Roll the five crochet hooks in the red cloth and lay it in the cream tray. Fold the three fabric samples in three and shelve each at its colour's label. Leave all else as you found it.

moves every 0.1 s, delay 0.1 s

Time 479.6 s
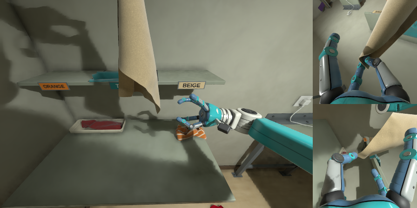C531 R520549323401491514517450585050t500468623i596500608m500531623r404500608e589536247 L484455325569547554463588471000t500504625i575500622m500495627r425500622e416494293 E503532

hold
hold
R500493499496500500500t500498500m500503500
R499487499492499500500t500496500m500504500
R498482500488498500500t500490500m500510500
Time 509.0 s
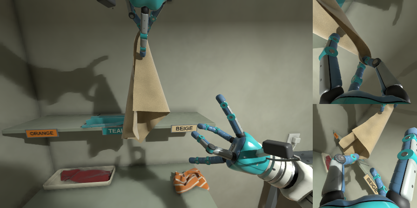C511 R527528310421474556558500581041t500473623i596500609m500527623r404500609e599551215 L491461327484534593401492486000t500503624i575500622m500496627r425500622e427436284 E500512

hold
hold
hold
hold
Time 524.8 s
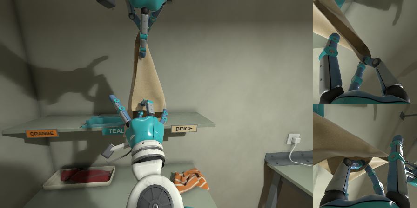C511 R489513320482453586545418465000t500492620i581500620m500505619r424500622e559552237 L491461327484534593401492486000t500503624i575500622m500496627r425500622e427436284 E500512

hold
hold
hold
hold
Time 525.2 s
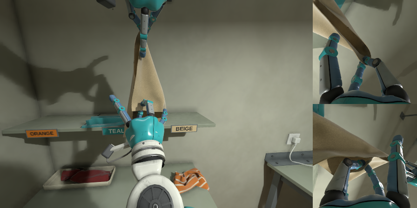C511 R489513320482453586545418465000t500492620i581500620m500505619r424500622e559552237 L491461327484534593401492486000t500503624i575500622m500496627r425500622e427436284 E500512

hold
R508494499500500494500e512502500 L502497500501500497500
R517489499501500488500e521503497 L503496500501500494500e499496498
R522488499502499486500 L504496501501500493500e499493496
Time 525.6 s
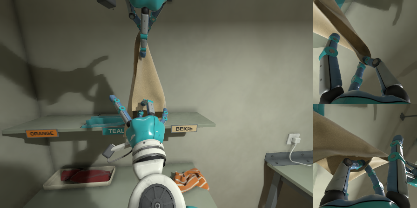C511 R490512320481454587542416465000t500492620i581500620m500505619r424500622e561552237 L491461327485534593401494486000t500503624i575500622m500496627r425500622e427436284 E500512

R521490498502499487500 L503495500501499493500e499494497
R512494498501499491500 L501497499501499495500e500498499
R504496499 L500498500
hold
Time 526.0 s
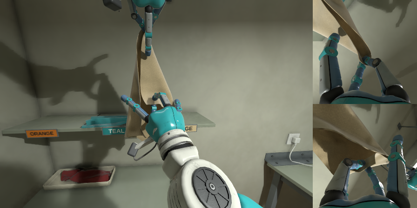C511 R498509320471456585527411464000t500492620i581500620m500505618r424500622e570553236 L492460328487534593401503485000t500503624i575500622m500496627r425500622e427434283 E500512

hold
hold
hold
hold
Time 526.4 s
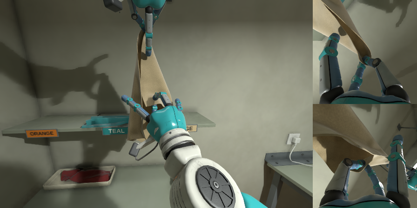C511 R498509320471457585527411464000t500492620i581500620m500505618r424500622e571553235 L492460328487534593401503485000t500503624i575500622m500496627r425500622e427434283 E500512

hold
hold
hold
hold
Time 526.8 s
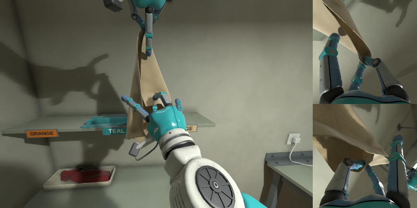C511 R498509320471456585527411464000t500492620i581500620m500505618r424500622e571553235 L492460328487534593401503485000t500503624i575500622m500496627r425500622e427434283 E500512

hold
hold
hold
hold
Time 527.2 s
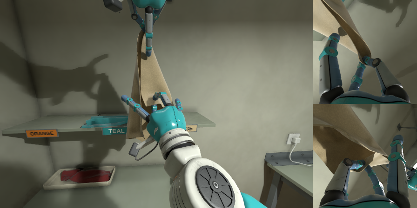C511 R498509320471456585527411464000t500492620i581500620m500505618r424500622e571553235 L492460328487534593401503485000t500503624i575500622m500496627r425500622e427434283 E500512

hold
hold
hold
hold
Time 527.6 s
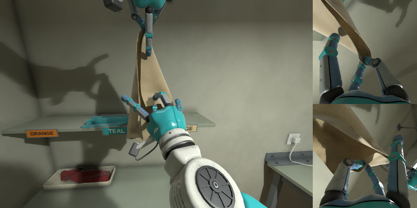C511 R498509320471456585527411464000t500492620i582500620m500505618r424500622e571553235 L492460328487534593401503485000t500503624i575500622m500496627r425500622e427434283 E500512

hold
hold
hold
hold
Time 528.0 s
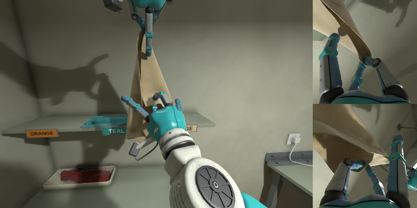C511 R498509320471456585527411464000t500492620i582500620m500505618r424500622e571553235 L492460328487534593401503485000t500503624i575500622m500496627r425500622e427434283 E500512

hold
hold
hold
hold
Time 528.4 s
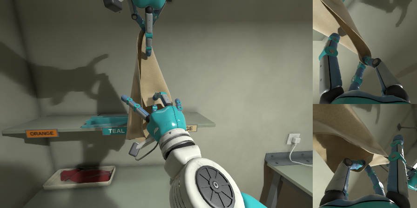C511 R498509320471456585527411464000t500492620i582500620m500505618r424500622e571553235 L492460328487534593401503485000t500503624i575500622m500496627r425500622e427434283 E500512

hold
hold
hold
hold
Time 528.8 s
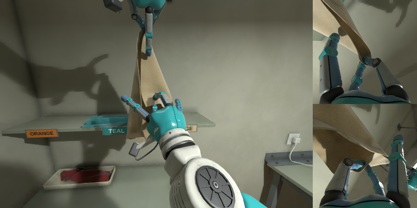C511 R498509320471456585527411464000t500492620i582500619m500505618r424500622e571553235 L492460328487534593401503485000t500503624i575500622m500496627r425500622e427434283 E500512

hold
hold
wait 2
R504498500499497498500 L501498499500500498500
R509497500498493496500 L501497499501501495500
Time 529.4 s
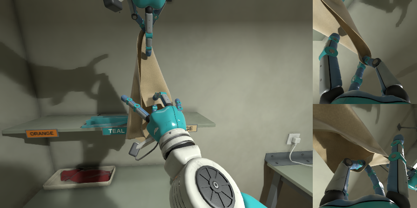C511 R498509320471456585527411464000t500492620i582500619m500505618r424500622e571553235 L492460328487534593401503485000t500503624i575500622m500496627r425500622e427434283 E500512

R516496501498489495500 L502497499501501493500
R520493502498485494500 L503496500501500491500
R522490502500483494500 L503495501501500489500
R523489502502482495500 L503496501501501487500
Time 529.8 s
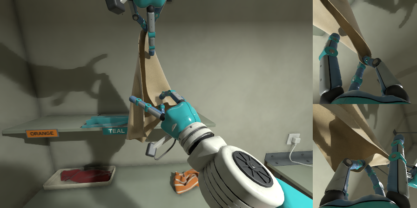C511 R504508320455462581525408471000t500492620i582500619m500505618r424500622e584551238 L493459328491534594402513486000t500503624i575500622m500496627r425500622e426436284 E500512

R524488504504483496500 L503496500501501486500
R526486504504483497500 L503495500502501485500
R529485504502485496500 L504495500501501483500
R531484505499488494500 L505495500501501482500
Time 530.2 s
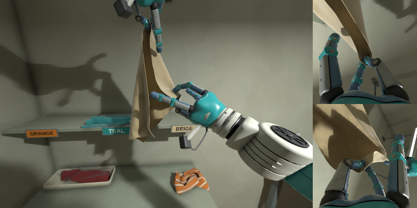C512 R514503322433462564527407473000t500492620i583500619m500505618r424500622e601544241 L495458329500534594407534488000t500503624i575500622m500496627r425500622e423439285 E500512

R530480506496490492500 L504495501500501482500e492508502
R528478506494492490500 L504495502500501483500
R527477506493493490500 L504495502499501483500
R527477507492493491500 L504495501499501484500
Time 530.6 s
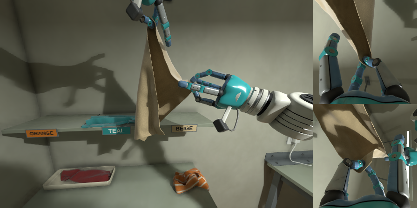C512 R526496324420474554519404482000t500492620i583500619m500505618r424500622e621526248 L497457330510532594419557489000t500503624i575500622m500496627r425500622e419442286 E500512

R526476508493493492500e525453505 L503495500499501484500
R525474508494494493500 L504495500498501484500
R523472508495496494500 L504496501498501484500
R521472508496498495500 L504495501498502484500
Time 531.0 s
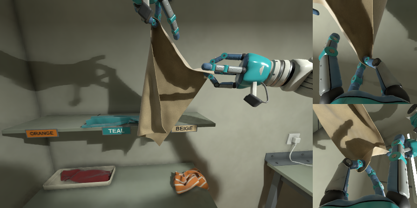C511 R538487328413490548508401494000t500492620i583500619m500505618r424500622e633504250 L499455331519531593435575488000t500503624i575500622m500496627r425500622e417447288 E500512

R519471507497500495500 L505494501498502484500
R517470507498501495500 L504494501497502485500
R515469507497503494500 L505495501497502485500
R514469506495505492500 L504495501497502485500e496508501
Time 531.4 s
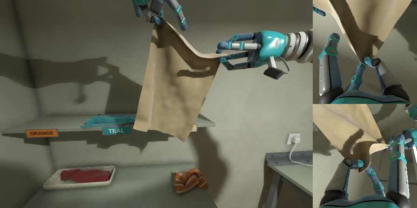C511 R546475331412499547501400500000t500492620i583500619m500505618r424500622e637490251 L501454331528529591454588486000t500503624i575500622m500496627r425500622e415453289 E500512

R513467505494507491500 L505495501496502486500e497507501
R513466505494508491500 L505494501496503486500
R512466505494510491500 L505495501496503487500
R510468506494512492500e495453493 L505495502495502488500
